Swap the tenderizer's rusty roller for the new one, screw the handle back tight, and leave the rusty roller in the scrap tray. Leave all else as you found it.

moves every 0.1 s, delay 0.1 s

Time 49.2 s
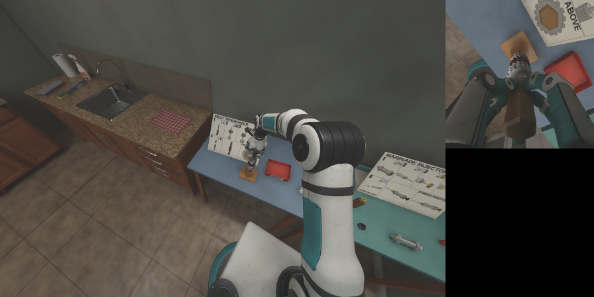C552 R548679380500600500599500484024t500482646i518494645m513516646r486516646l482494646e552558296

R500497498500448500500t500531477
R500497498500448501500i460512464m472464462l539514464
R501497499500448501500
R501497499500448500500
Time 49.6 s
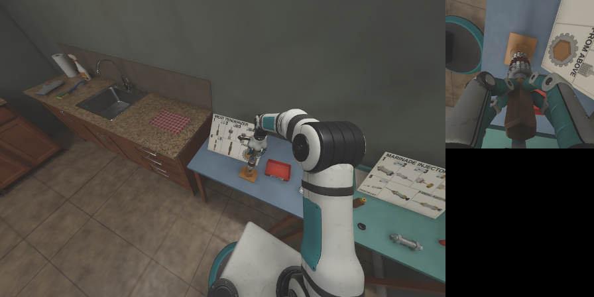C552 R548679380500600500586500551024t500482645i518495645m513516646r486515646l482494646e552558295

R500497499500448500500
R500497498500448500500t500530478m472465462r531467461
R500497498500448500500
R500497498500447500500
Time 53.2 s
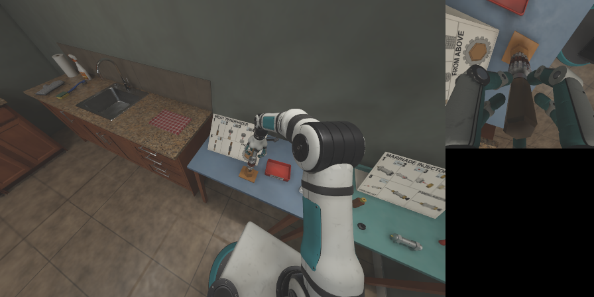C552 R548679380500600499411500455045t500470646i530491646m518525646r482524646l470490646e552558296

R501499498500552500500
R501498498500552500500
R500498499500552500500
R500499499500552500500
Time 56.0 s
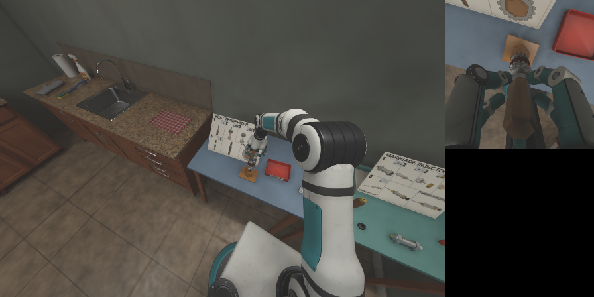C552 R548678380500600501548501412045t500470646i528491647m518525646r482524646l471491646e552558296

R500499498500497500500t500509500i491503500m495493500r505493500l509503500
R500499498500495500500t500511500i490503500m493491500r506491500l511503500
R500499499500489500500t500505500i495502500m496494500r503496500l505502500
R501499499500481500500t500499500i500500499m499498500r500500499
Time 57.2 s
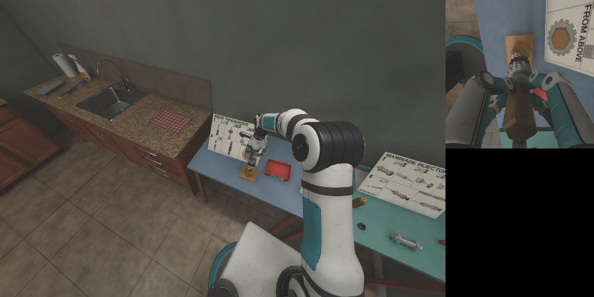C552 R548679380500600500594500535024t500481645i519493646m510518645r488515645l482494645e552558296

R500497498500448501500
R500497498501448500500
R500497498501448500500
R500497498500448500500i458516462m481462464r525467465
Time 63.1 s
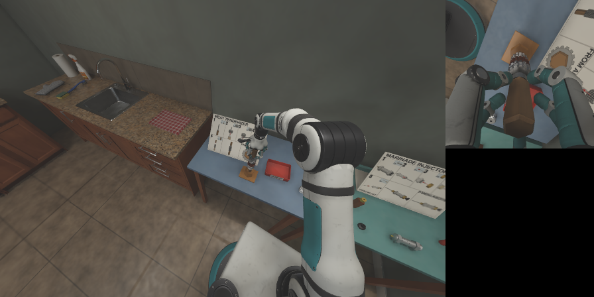C552 R548678380499600500583500556044t500470646i529490647m517524647r482524646l471491646e552558296

R501499498500552500500
R500499498500552500500
R500498498500546500500
R500498498500526500500
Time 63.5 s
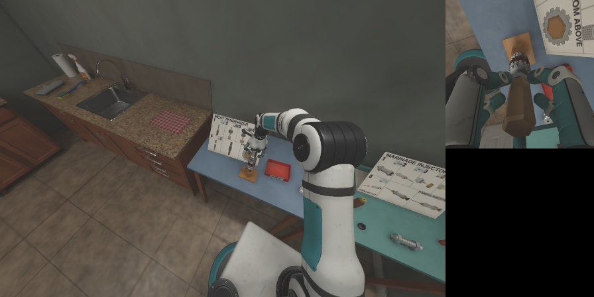C552 R548678380500600500598500480044t500470646i529490647m517524647r482524646l471491646e552558296

hold
hold
hold
hold
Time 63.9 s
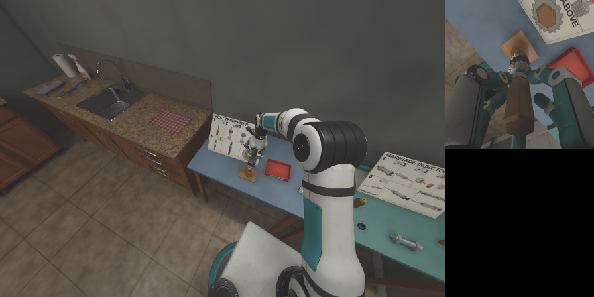C552 R548678380500600500591500458044t500470646i529490647m517524647r482524646l471491646e552558295

hold
R500500498
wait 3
R501499499501499500500t500502500i497501500m499498500r501499500l502501500
R500500499501497500500t500505500i494502500m497495500r503496500l505502500
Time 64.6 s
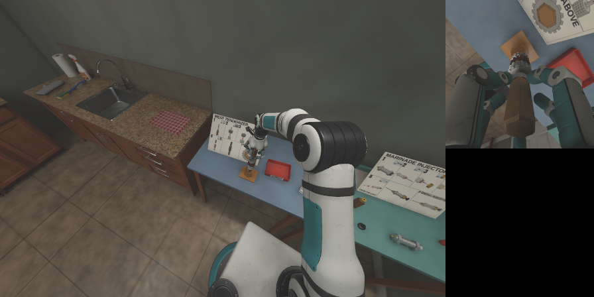C552 R548678380500600500591500458044t500470646i529490647m517524647r482524646l471491646e552558296

R500499498500497500500t500508500i491503500m495493500r505494500l508503500
R500499498500496500500t500510500i490504500m494491500r506492500l510503500
R501499498500489500500t500504500i494502500m497496500r506492500l505501500
R501499498500480500500t500502500i495502500m500499500r499500500
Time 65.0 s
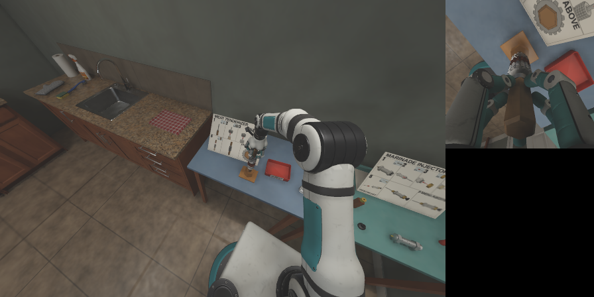C552 R548678380500600500594500465029t500479647i521493647m513518647r486519647l478493647e552558295

R500499499500467500500t500512493i482505489m489485489r511486490l517506490
R500499499500455500500t500525484i467510474m479471474r520473475l533513475
R500499499500449500500t500532476i458513460m474464462r527464462l542516461
R501497499501448500500i460512463r524465464
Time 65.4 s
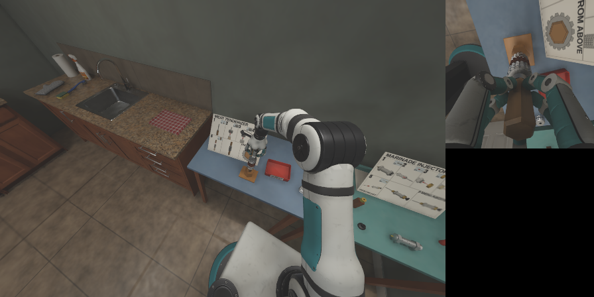C552 R548678380500600500599500510025t500480646i518495646m511516646r488518646l480492646e552558296

R500497498501448500500t500529478i461511464m476466464
R500497498500447500500r523464465l540517463
R500496498500447500500t500529479
R501496499500448500500m476466465
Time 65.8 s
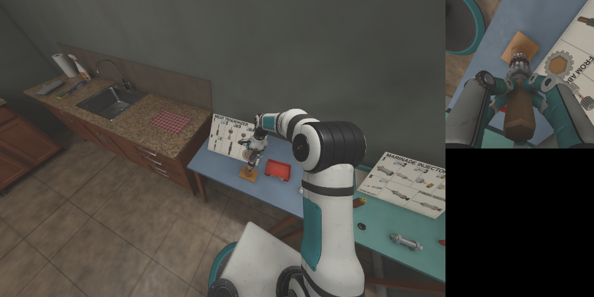C552 R548679380500600500562500579023t500481645i517495645m511516645r489518645l480492646e552558296

R501496499500448500500
R500496498500448500500
R500496498500448500500
R500496499500448501500r522464465l540518463
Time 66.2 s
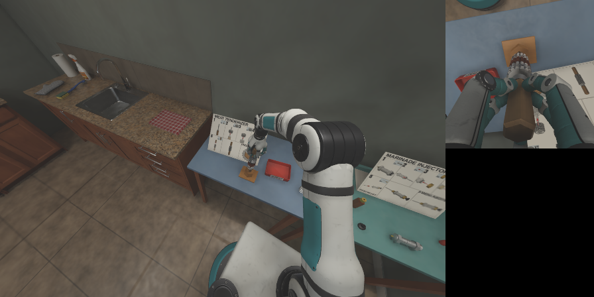C552 R548679380500600500478500597023t500481645i517495645m511516645r489518645l480492646e552558295

R500496499500448501500
R501496498500448500500
R500496498500447500500i461510465r521463464l539519463
R500496499500447500500
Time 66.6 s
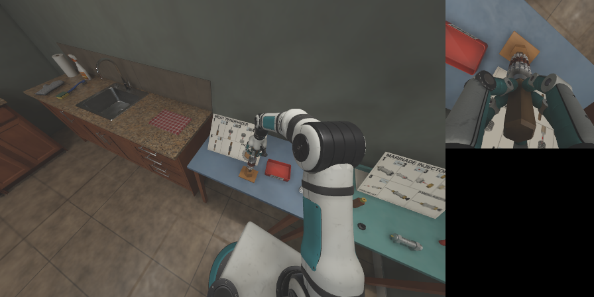C552 R548678380500600499415500552023t500482645i517495645m511516645r489518645l480492646e552558295

R500496498500448500500
R501496498500448500500
R501496498500448500500m475467465l539520462
R500496498500448500500
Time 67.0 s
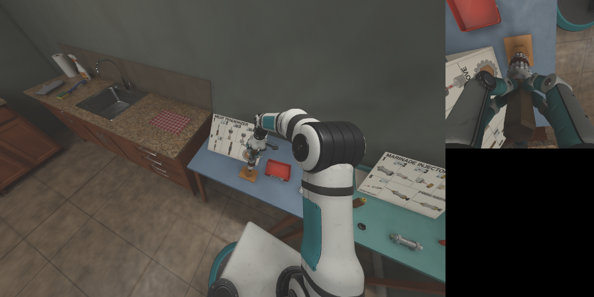C552 R548678380500600499401500485023t500482645i517495645m511516645r489518645l480493646e552558295

R500496498500448500500
R501496498500448500500
R501496498500448500500m476467465r521462463l540521461
R501497498500451500500
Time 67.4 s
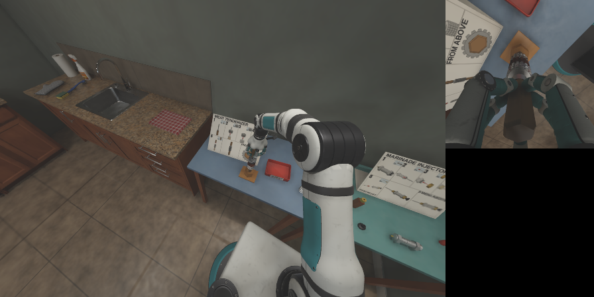C552 R548678380501600500441500419023t500482645i517495645m511516645r489518645l480493646e552558295

R500498498500470500500t500527480i466510470m476469467r517460464l539523462
R500496498500490501500t500526481i468511472m474471468r515458463
R500492498i470512474m473474470r512456463l541518461
R500490498500500500500i472513475m471478471r510454463l543514461
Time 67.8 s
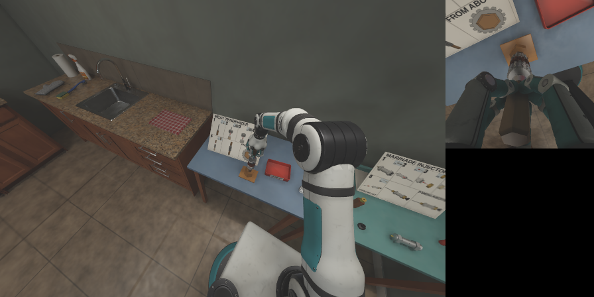C552 R548677380500600500485500401021t500485643i510493642m515508643r497524644l477498646e552557295

R500490499m469480472r507453463l544510461
R500493499i474515477m469481472r506452462l545510460
R501495499i475515478
Ri476516478m468482472r505451461
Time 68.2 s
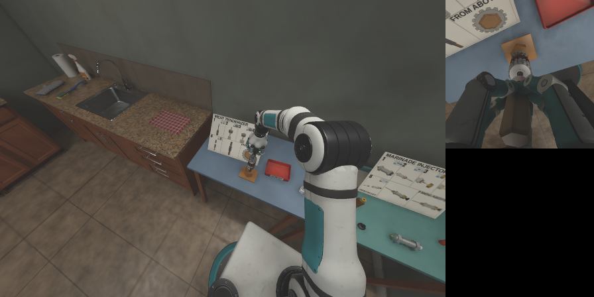C552 R548674380500600500485500401021t500485643i510493642m515508643r497523644l477497646e552556294

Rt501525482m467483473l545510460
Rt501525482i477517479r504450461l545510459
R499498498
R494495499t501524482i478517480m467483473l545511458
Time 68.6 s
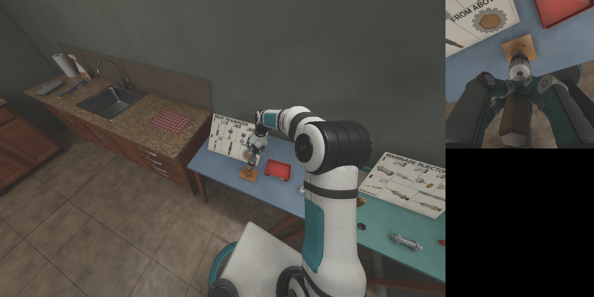C552 R548673380500600500485500401021t500485643i510494642m514508643r495523645l477495646e552556294

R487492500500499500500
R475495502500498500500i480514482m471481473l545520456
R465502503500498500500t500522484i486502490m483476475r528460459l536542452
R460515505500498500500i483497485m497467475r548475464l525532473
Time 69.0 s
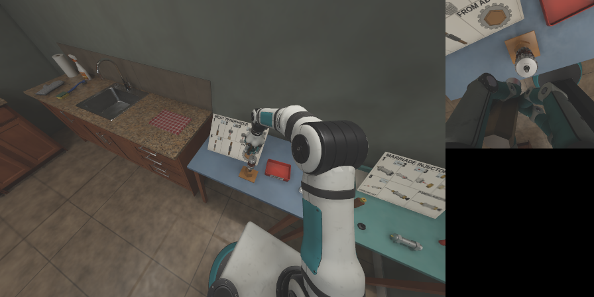C552 R541672381500600500486500401026t500493638i499508633m490517638r464508644l493480640e550556294

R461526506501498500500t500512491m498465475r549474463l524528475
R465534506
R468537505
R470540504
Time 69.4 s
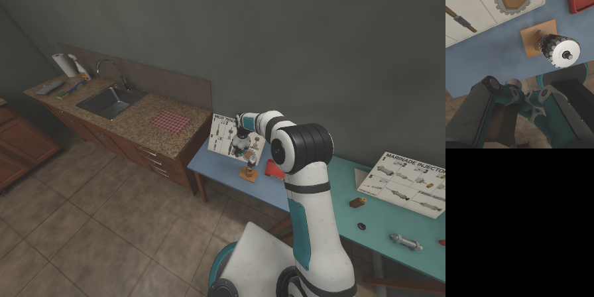C552 R523685385501600500488500401024t500497636i499510633m491517638r464509646l494483639e540568302

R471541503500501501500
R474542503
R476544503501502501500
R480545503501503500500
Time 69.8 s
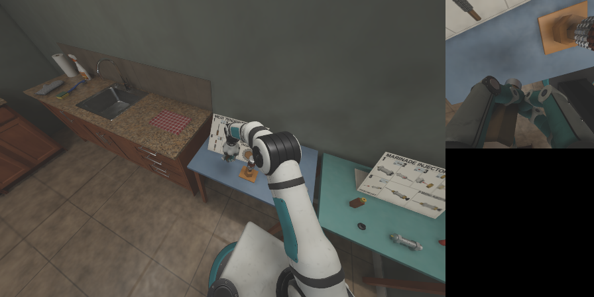C552 R512701387501600499488499401024t500497636i499510633m491517638r464509646l494483640e534579307

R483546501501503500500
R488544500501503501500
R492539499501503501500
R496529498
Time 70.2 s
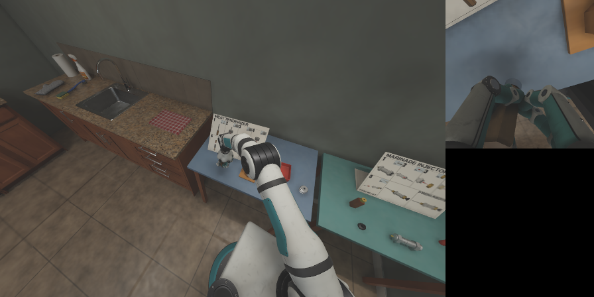C552 R504722388501600499483500401024t500497636i499510633m491517638r464510646l494483640e529596311

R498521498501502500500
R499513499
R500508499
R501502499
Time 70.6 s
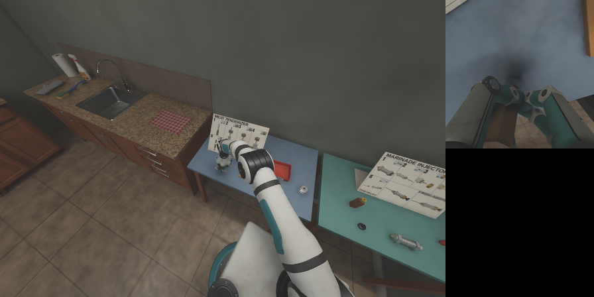C552 R503733388501600500480500402024t500497636i499510633m491517638r464510646l494483640e528605313

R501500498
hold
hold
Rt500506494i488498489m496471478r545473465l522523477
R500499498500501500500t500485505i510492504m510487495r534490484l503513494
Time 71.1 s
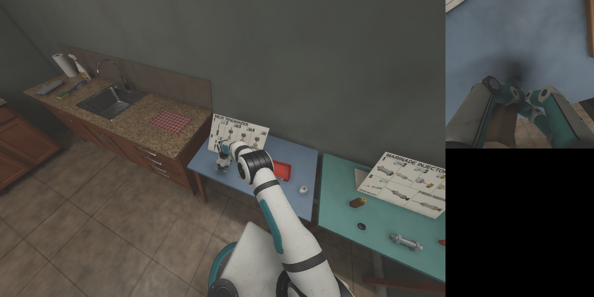C552 R503734388501600500480500402024t500497636i499510633m491517638r464510646l494483640e528606313

Rt500461510i540483513m527513507r514513498l473501506
Rt500456510i545480514m535528508r503533501l457497507
Rt500461509i543483510m533538507r496533501l453500505
R501499499t500479502i524487503m525525502r491526501l467500501
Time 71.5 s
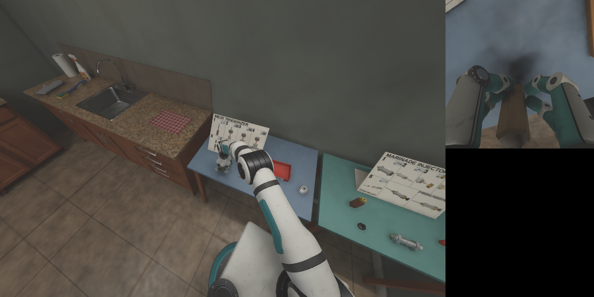C552 R503734388501600500479500402046t500466645i527496644m512524644r476522645l475482645e528606313

Rt500491500m511508500r497510500l488502500
R500497499m503499500r500501500l499503500
R500491499m498497500l504502500
R500482499l503501500
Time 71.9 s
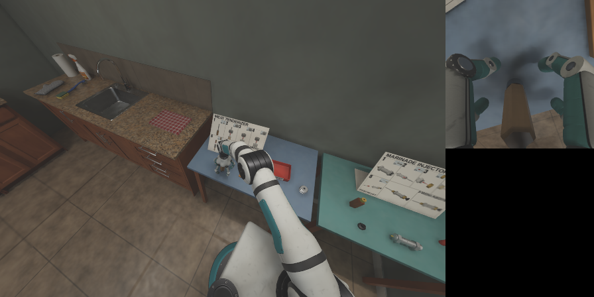C552 R503734388501600500479500402095t500446647i550484647m534546646r468545646l446482646e528606313

R500468499
R500456499
R503451498
R506451496500501500500
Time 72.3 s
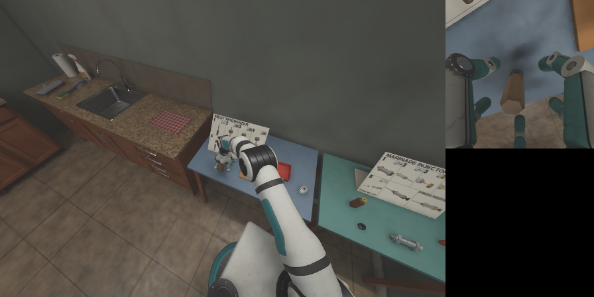C552 R503719388501600501479501402093t500446647i551483647m532544646r468544646l449483646e529592310

R513450495499502500500
R520451494499503500500
R525453494500504500500
R527456494500504500500
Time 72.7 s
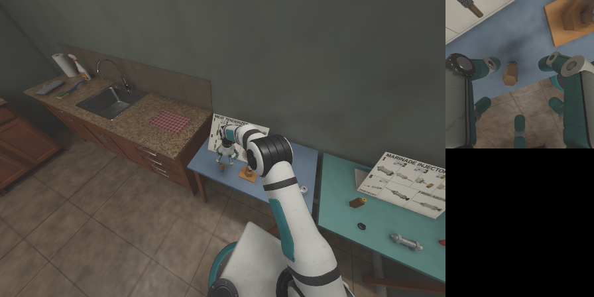C552 R509698387500600500476500403092t500446647i551483647m532544646r468544646l449483646e534575304

R531458493499505500500
R535460493499505500500
R538464493500506500500
R541470492500507499500
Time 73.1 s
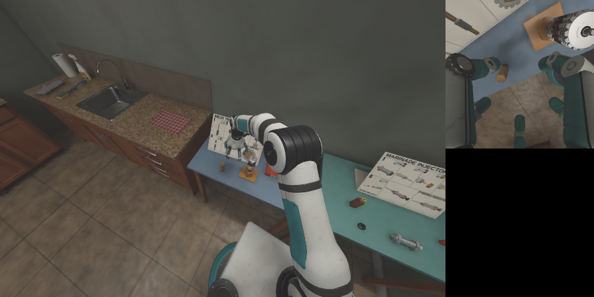C552 R521682385500600500470500405092t500446647i551483647m532544646r468544646l449483646e541565300

R542482490499507499500
R541494490499507500500
R535506492500506500500
R527513494500505500500
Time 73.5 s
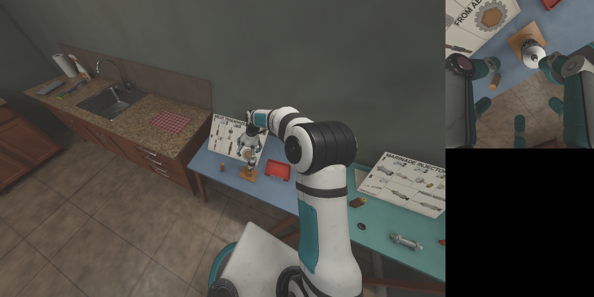C552 R539674381500600500460500409092t500446647i551483647m532544646r468544646l449483646e549557295

R517514495
R509510498500501499500
R503504498500501499500
R501500498
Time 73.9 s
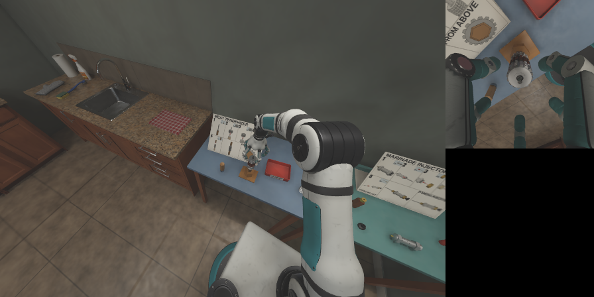C552 R548680380500600500455500411092t500446647i551483647m532544646r468544646l449483646e552559296

hold
hold
R500506498t500502500i498501499m499499500r501499500l502500500
R500514498t500505500i495502499m497496500r503496500l505501500
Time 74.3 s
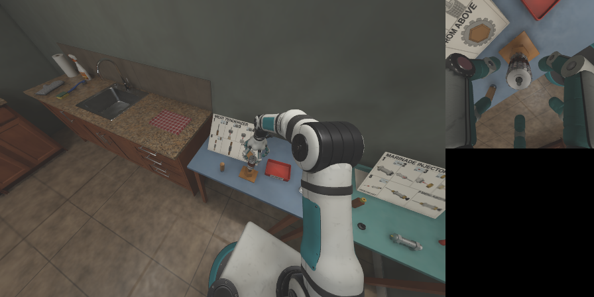C552 R548680380501600500455500411092t500446647i551483647m532544646r468544646l449483646e552559296

R501523498t500508500i492503500m495493500r505493500l508503500
R501527499t500510500i490503500m494491500r506491500l510504500
R501523499t500511500i489503500m493491500r507490500l511504500
R500514498t500512500i489504500m493491500r507490500l511504500
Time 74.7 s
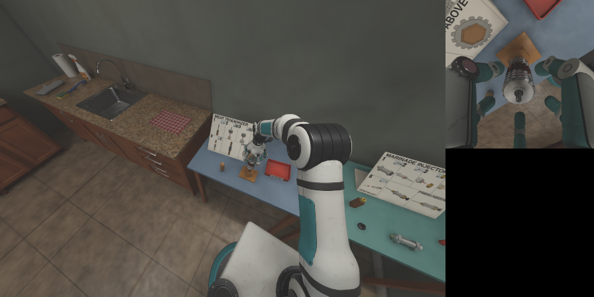C552 R548691380501600499455500411075t500455647i542486646m527537646r473537647l457486646e552563300

R500506498t500512500i489504500m493491500r507490500l511503500
Rt500512500i489504500m493491500r507491500l511503500
Rt500511500i489503500m493490500r507490500l511503500
Rt500500499i495501500m494492500r503496500l505502500
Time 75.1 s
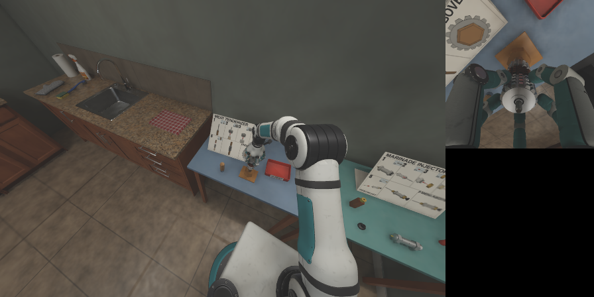C552 R548694380501600500455500411048t500469647i530491647m519527647r481526647l469490647e552565301

Rt500502499i499500499m500499499r501498499l502501499
R500498498t500516493i481506490m489485491r512483490l519506490
R500491499t500529485i466512477m480472478r522470477l536512477
R500482499t500536477i457515465m473464466r528462464l545514464
